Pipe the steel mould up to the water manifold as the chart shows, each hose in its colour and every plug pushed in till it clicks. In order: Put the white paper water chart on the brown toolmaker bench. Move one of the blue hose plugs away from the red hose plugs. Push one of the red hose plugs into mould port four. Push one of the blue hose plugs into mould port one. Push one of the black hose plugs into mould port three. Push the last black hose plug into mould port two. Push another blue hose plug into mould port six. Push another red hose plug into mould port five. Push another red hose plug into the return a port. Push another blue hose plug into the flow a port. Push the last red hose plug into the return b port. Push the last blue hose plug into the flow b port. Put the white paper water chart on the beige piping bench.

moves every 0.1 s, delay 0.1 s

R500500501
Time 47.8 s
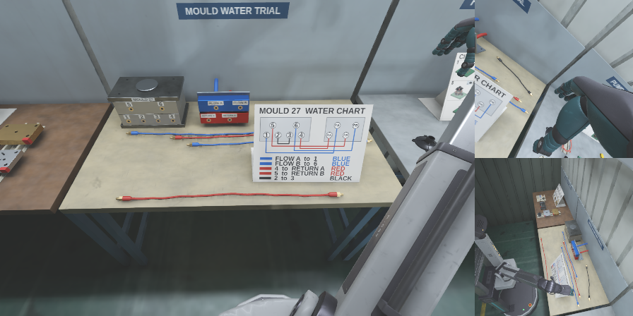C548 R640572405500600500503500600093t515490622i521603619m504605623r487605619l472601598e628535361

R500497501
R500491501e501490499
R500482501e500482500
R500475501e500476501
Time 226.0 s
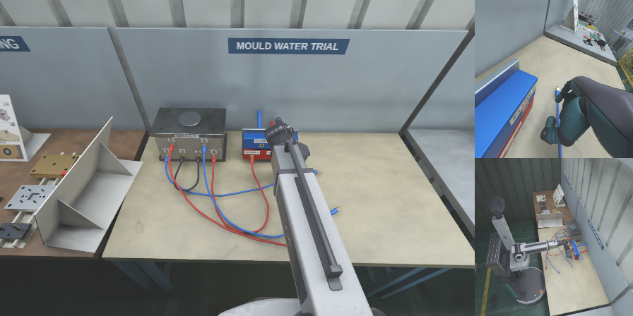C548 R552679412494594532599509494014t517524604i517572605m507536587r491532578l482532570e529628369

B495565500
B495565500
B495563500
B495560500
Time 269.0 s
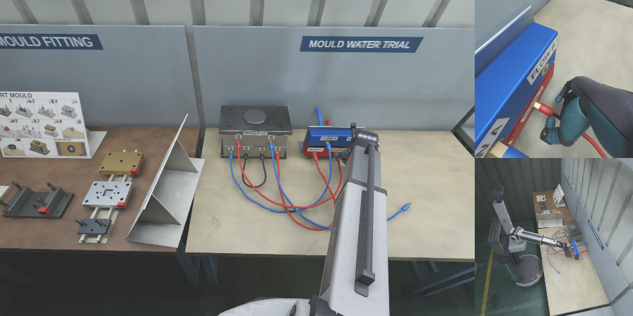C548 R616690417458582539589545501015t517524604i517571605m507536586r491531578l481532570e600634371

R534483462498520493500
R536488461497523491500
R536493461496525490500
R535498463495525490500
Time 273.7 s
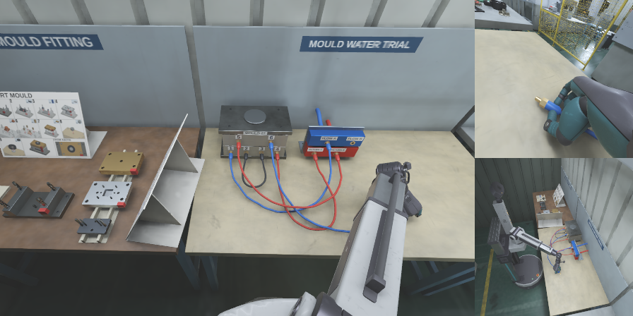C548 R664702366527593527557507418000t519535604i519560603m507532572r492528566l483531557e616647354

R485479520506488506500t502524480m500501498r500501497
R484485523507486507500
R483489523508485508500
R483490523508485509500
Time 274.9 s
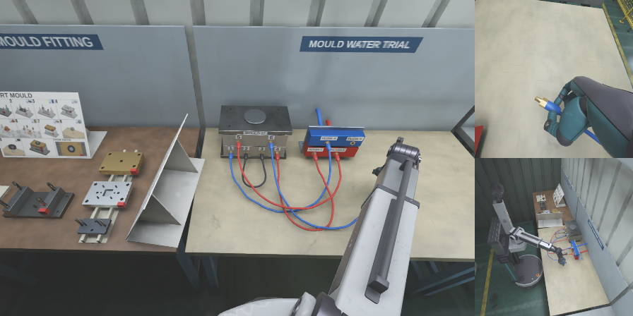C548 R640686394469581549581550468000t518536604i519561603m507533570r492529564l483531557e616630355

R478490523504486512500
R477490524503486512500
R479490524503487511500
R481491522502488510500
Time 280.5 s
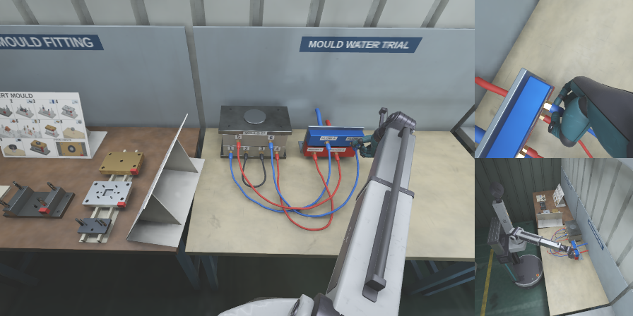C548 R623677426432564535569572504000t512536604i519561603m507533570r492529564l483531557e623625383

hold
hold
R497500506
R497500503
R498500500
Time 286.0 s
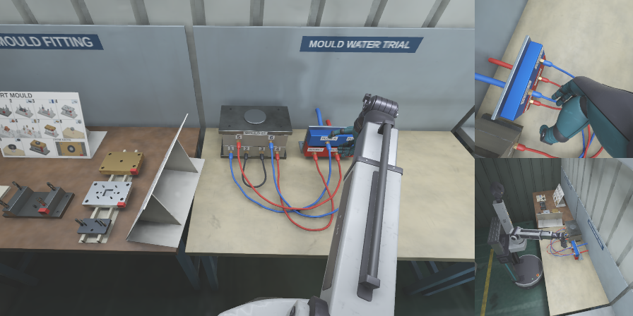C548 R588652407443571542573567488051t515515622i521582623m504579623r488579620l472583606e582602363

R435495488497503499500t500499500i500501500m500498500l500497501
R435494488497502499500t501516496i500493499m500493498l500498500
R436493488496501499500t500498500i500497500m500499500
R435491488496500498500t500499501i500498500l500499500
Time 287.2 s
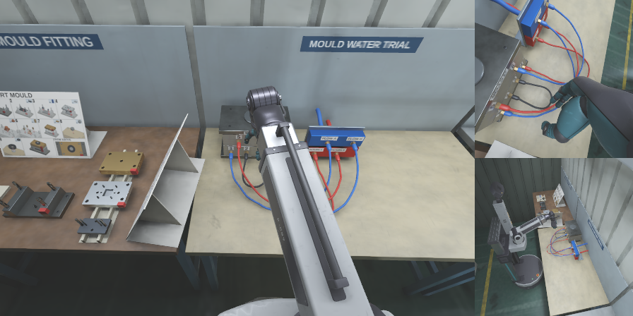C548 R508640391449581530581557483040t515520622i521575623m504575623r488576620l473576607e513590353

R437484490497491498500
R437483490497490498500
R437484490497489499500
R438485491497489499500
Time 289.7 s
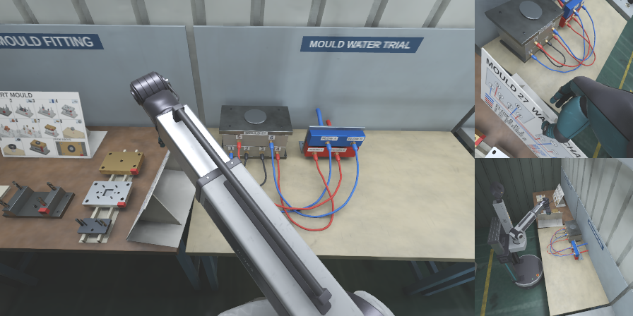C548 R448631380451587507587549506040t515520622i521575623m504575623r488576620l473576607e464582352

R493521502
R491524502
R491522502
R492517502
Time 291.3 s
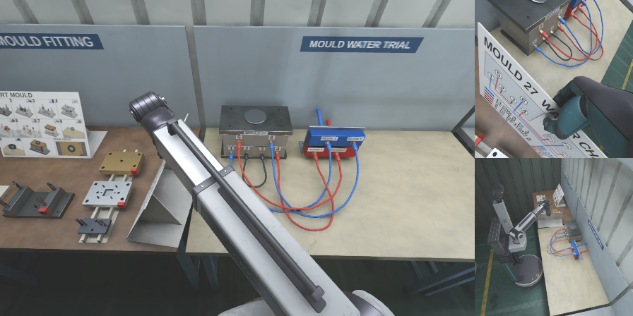C548 R442644381450586507587549507019t515529622i521563623m504564623r488563620l472560608e459592353

Rt500505500m500495500l501493499
Rt500505500i500496499m500495500r500496500
Rt500505500i500496499m500495500r500496500
Rt500505500m500495500r500496500
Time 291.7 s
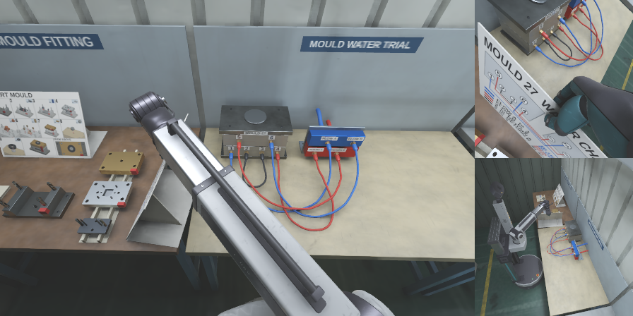C548 R442644381450586507587549507007t516535622i521557621m504558623r488556619l473553607e459592353

Rt499505500m500495500r500496500
Rt499505500i500498500m500495500r500497500
Rt500500499
Rt500500499i500498499
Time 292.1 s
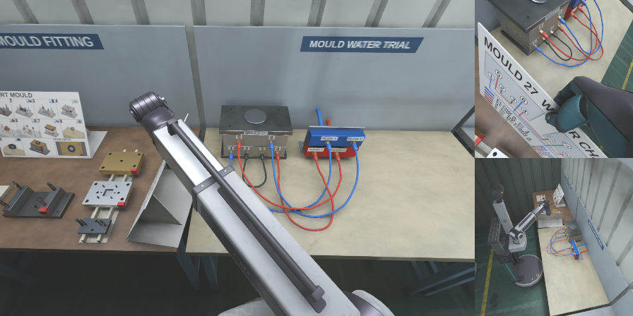C548 R442644381450586507587549507001t515537622i521555621m504552623r488552619l473553607e459592353

Rt502520492i500493498m501496498r500497500l500498500
Rt505536480i499484494m501491495
Rt506538477i499482493m501489494
Rt505536477i499480491m501488493
Rt504533481i501483493m500489494r501495498
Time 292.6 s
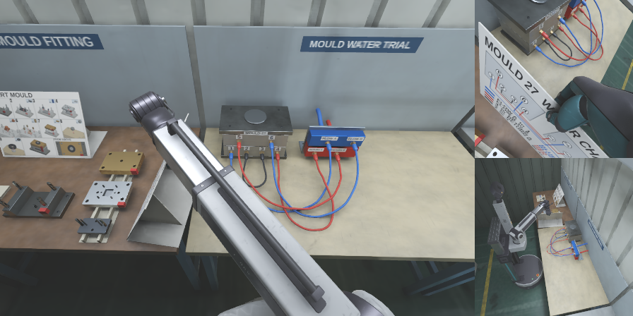C548 R442644381450586507587549507000t516541622i519554621m505552623r488550619l473551606e459592353

Rt504533479i500482492
Ri500482492m502489494
R501499501t507539473i502478490m504487493r501495498
R503489498500499502500t508542469i501476488m503486491r501494497
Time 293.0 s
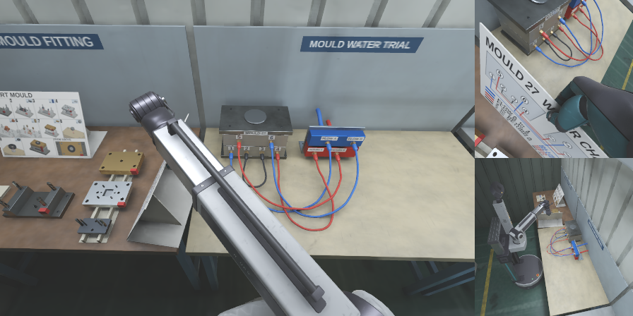C548 R442644381450586507587549507000t515542621i519554621m504552623r488549619l473551606e459592353

R506477495500498504500t507541470m501485491
R513466487500495505500i499475488
R519462481500491506500t505538474i499477490m502487493r500497499
R522469477500487505500t506542469i498475488m501486492
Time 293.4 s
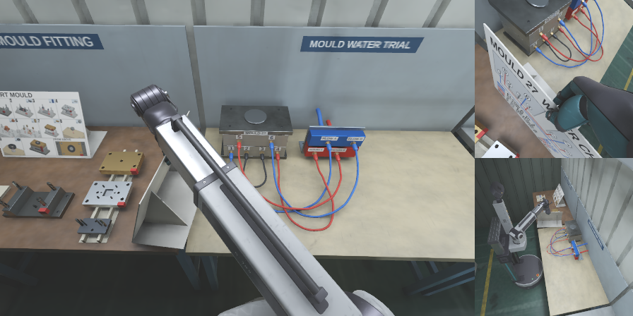C548 R445634377446584505584554511000t517542622i521555621m504551622r489547618l473551606e467582347

R523480477500484504500t505542469
R520489478500482503500m501487492
R517492481500481502500i498476488
R514495484500481501500
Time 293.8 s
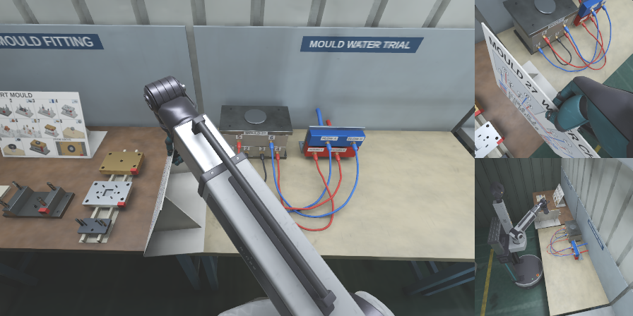C548 R453626367442581492576558530000t517541622i521554621m504551622r488547618l473551606e478578339

R512497487499481501500
R510498489499481501500
R508498490500481501500
R507498491500481501500
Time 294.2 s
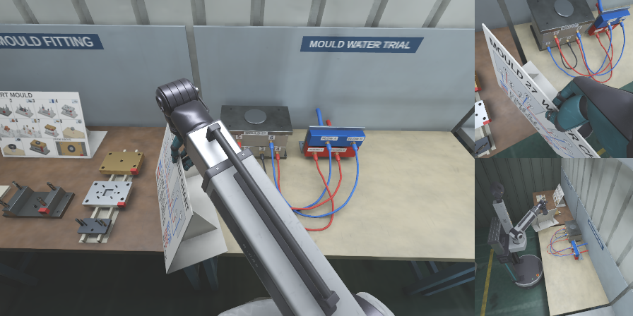C548 R458625360445580476564559550000t517541622i521554621m504551622r488547618l473551606e484578336

R507498492499481501500
R507498494499482501500
R507498495500482501500
R506499496500481500500
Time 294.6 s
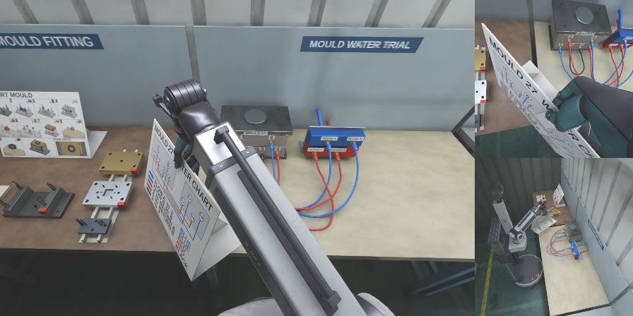C548 R460624356453580462548559565000t517541622i521554621m504551622r488547618l473551606e487578336

R506499497500481500500
R505499498500482500500
R505499498500482501500
R505499499499482501500t504542470r500497499
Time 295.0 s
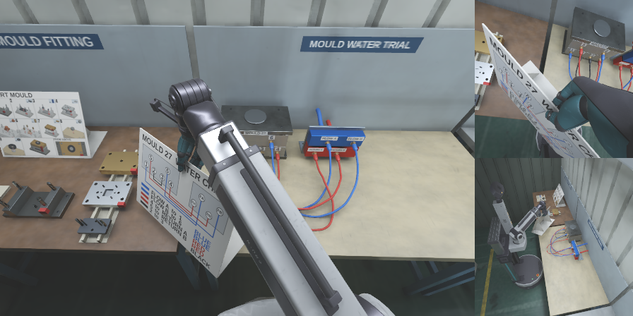C548 R462624354466580451529559576000t517541622i521554621m504551622r488547618l473551606e488578337

R505499501499483500500
R505499502500485500500
R504499502500487500500r501499499
R504499501500488500500
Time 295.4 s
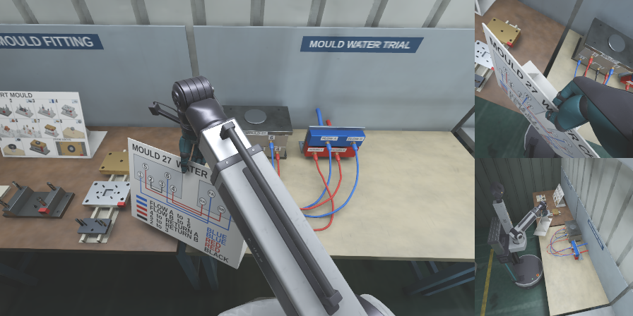C548 R464624354478580444510559580000t517541622i521554621m504551622r488546618l473551606e489578339

R504499502500489500500
R503499502500490501500t503541470r500497498
R503499502499492501500
R503499502499495500500
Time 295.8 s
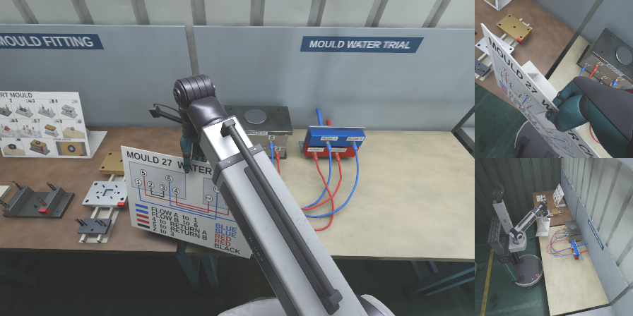C548 R466624354487580441497559581000t517541622i521554621m504551622r488547618l473551606e489578341

R502499502500497500500
R501500501500498500500
hold
R502499501
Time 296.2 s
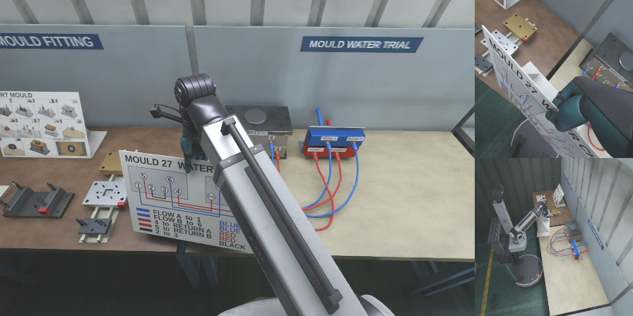C548 R466625354490580441494559581000t516541622i521554621m504551622r488547618l473551606e489578341

hold
hold
hold
B500498500
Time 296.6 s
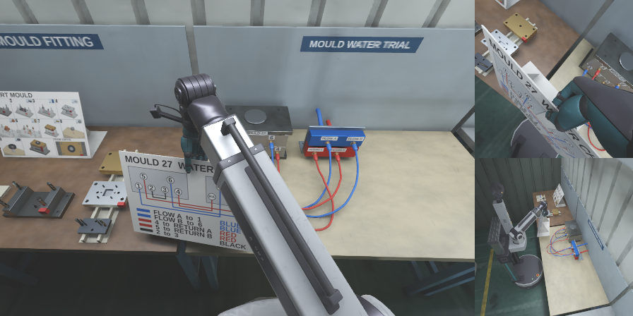C548 R466624354490580441494559581000t516541622i521554621m504551622r488547618l473551606e489578341

B499493500
B497486500
B495478500
Rt503541470i498475487m501487493r501498499 B494471500
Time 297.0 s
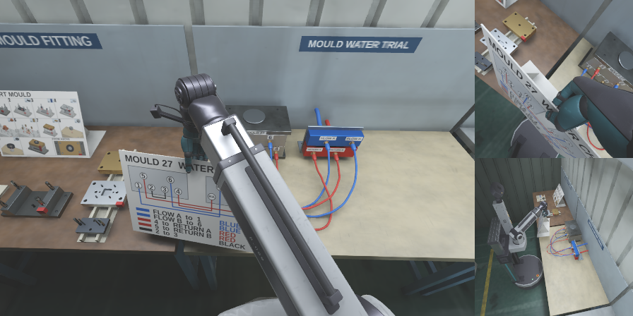C548 R469624353490580441494559580000t516541622i521554621m504551622r488547618l473551606e494578340

B493464500
B491457500
B490451500
B489446501
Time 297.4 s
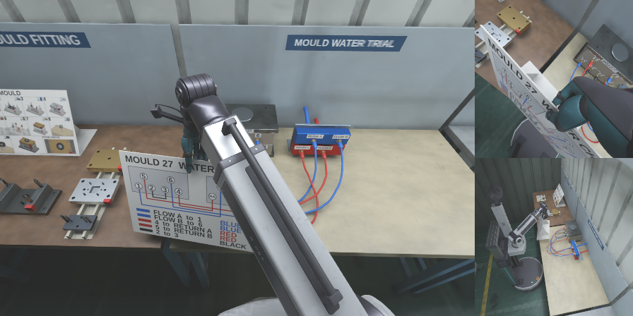C549 R472629352490580441494559581000t516541622i521554621m503551622r488547618l473551606e498582338

B488441501
B487437500
B486434500
B486433500
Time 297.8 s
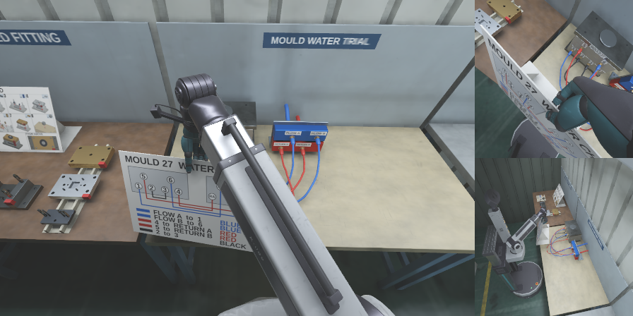C549 R477625353490580441493559580000t516541622i521554621m503551622r488547618l473551606e504578339

B486432500
B486432501
Rt502541470i498474487r500499499 B486432501
B487434500
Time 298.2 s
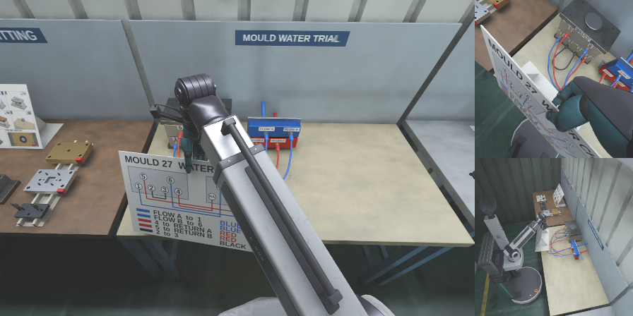C548 R475627352490580441494559581000t516541622i521554621m503551622r488547618l473551606e502580338

B487436500
B488440500
B489444500
B490450500
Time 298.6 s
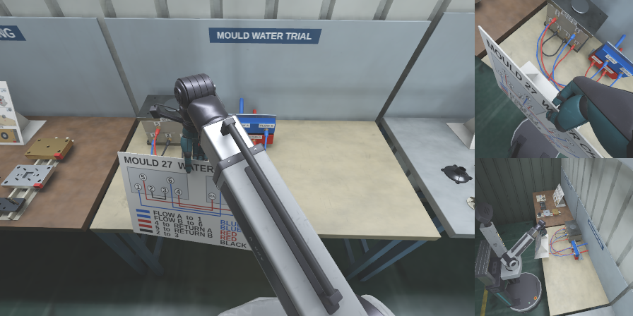C548 R473625352489580441494559581000t515541622i521554621m503551622r488548618l473551606e499579338

Rt502541471m503486492 B491455501
B492462501
B493468500
B495476500
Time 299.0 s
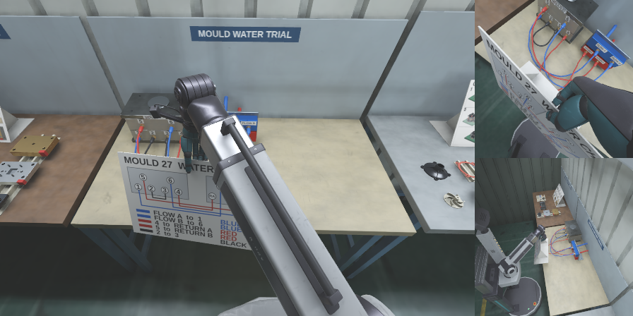C549 R470625352490580441494559581000t515541622i521554621m503551622r488548618l473551606e494578339

B497483500
B498492500
hold
hold
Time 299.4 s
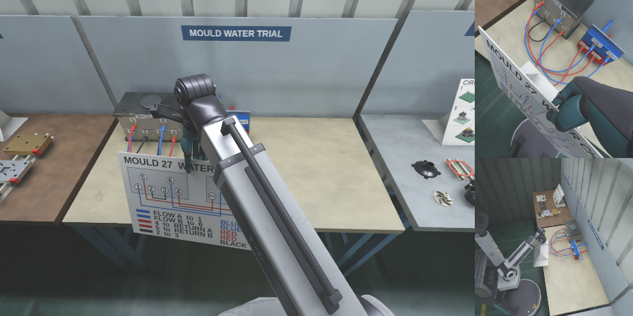C548 R467625353490580441493559580000t515541622i521554621m503551622r488548618l473551606e489579340

Rr500499500
hold
hold
hold
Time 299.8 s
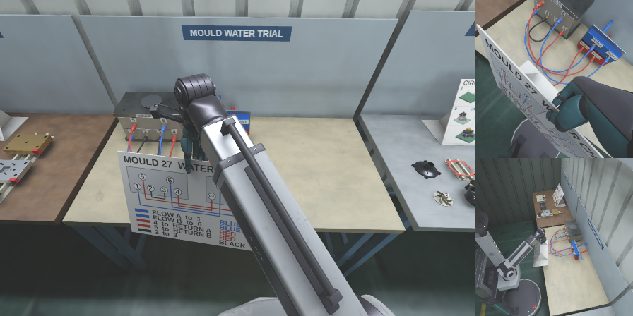C548 R467625353490580441493559580000t515541622i521554621m503551622r488548618l473551606e490579340

R503499501
R513500502
R525500504500499500500
R538500506
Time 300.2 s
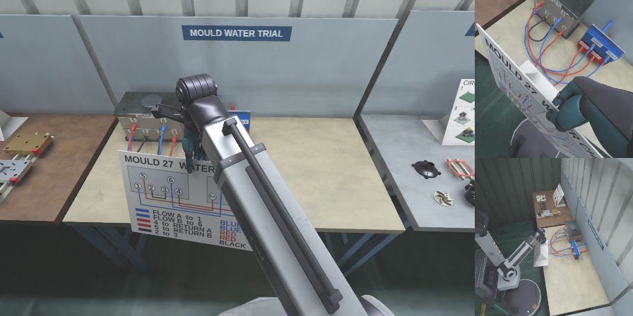C548 R470626353490580441493559580000t515541622i521554621m503551622r487549618l473551606e494579340

R547500507499498500500
R551501508499498500500
R552502509500498500500
R552502509500498500500
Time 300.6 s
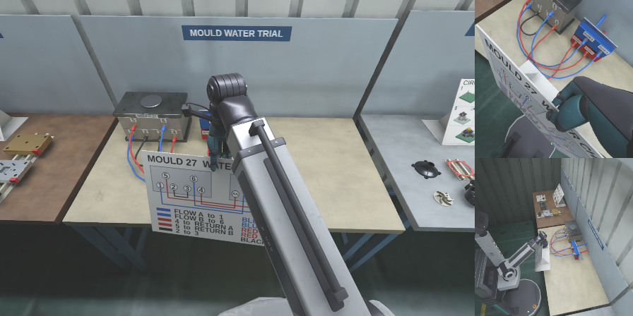C548 R489626356491580440491559580000t515541622i521554621m503551622r487548618l473551606e511580342

R552501510499498499500
R551501512499498499500
R551502513499498500500
R551503514500498500500
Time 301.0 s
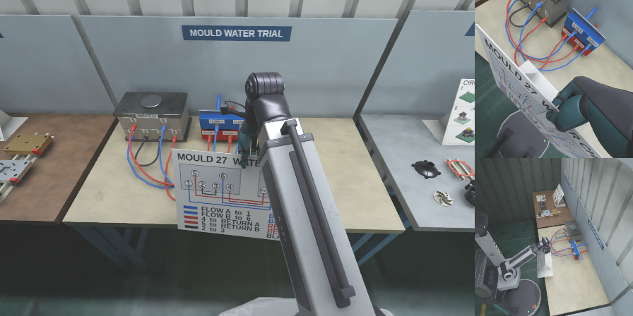C548 R510627360493579440489560580000t515541622i521554621m503551622r488548618l473551606e527581346

R550503516500498499500
R550503518499498499500
R549503519499498499500
R548503521
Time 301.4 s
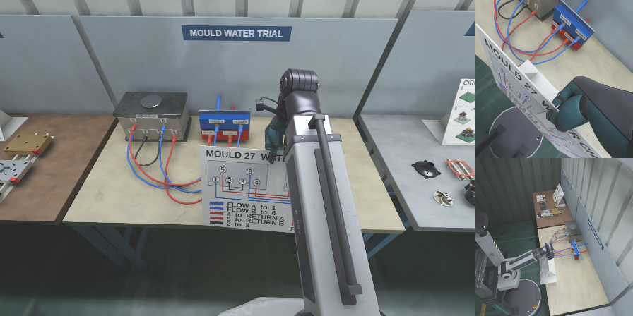C548 R531629366494579439487560579000t515541622i521554621m503551622r488548618l473551606e543582352

R547504524499499499500t501541471i498473486m502485491r501498499
R545505528
R542506532499498500500
R538506536499498500500m500486492
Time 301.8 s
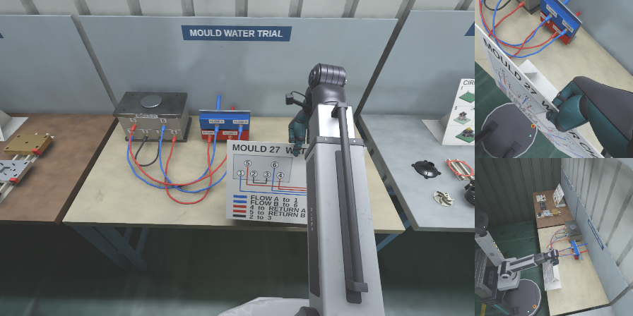C548 R549631376495578438486561578000t515541622i521554621m505551622r488549618l473551606e558583364

R533508541498499499500
R525512544498499499500
R518517545498499500500
R510519536498500501500
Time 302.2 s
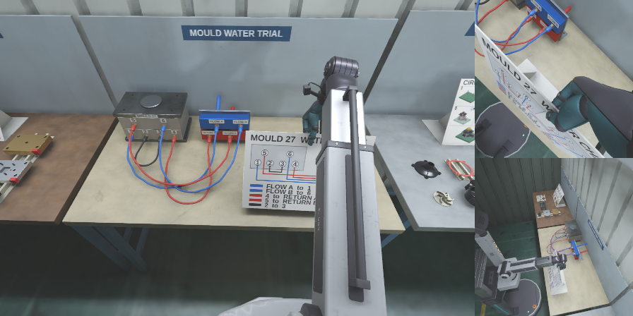C548 R562635392496576435484563576000t515541622i521554621m506552622r488549618l473551606e568587382

R504518525498500501500
R501514514
R501509507499500500500
R501504503
